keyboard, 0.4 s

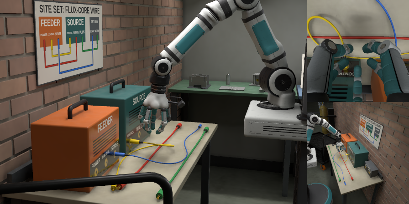R 3 434 1643, -11 99 4, -93 -9 -36, 40, tips 0 -28 146, 27 -9 146, 17 22 147, -17 23 147, -27 -9 146. Base. Camera 1359, 0 20 98, 100 -1 0

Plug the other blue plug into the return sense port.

> d45 w93 k2 e23 l1
